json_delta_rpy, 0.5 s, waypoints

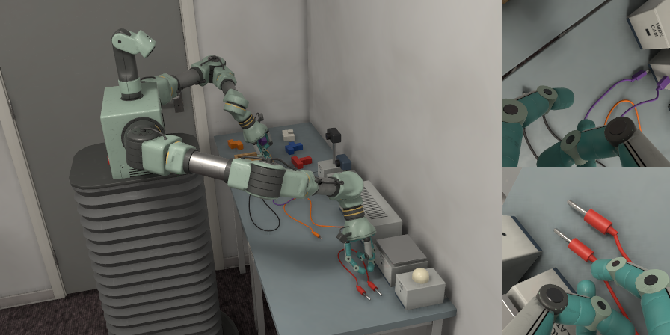R 615 -459 49, 9 -46 -88, -18 86 -47, 20, tips 0 28 102, 12 7 146, -11 6 147. L 480 176 138, 47 -2 -88, 88 -5 47, 31, tips 0 -29 103, 18 -10 146, -19 -10 146. Base. Camera 123 -1620 1033, 14 88 -46, 98 -19 -7

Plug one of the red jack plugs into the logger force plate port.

{"right": {"position": {"x": 0.2, "y": -13.5, "z": -34.1}, "rotation": {"roll": 0.0, "pitch": -0.2, "yaw": 0.2}, "thumb": {"thumb_x": 0.0, "thumb_y": 0.0, "thumb_z": -2.0}, "index": {"index_x": -0.2, "index_y": 0.2, "index_z": -0.1}, "middle": {"middle_x": 0.1, "middle_y": 0.0, "middle_z": 0.0}}, "left": {"position": {"x": 0.2, "y": -0.2, "z": -0.1}, "index": {"index_x": -0.1, "index_y": 0.0, "index_z": 0.0}, "middle": {"middle_x": 0.0, "middle_y": -0.1, "middle_z": -0.1}}, "base": {"forward": -0.1, "left": 0.0, "turn_left": 0.0}}
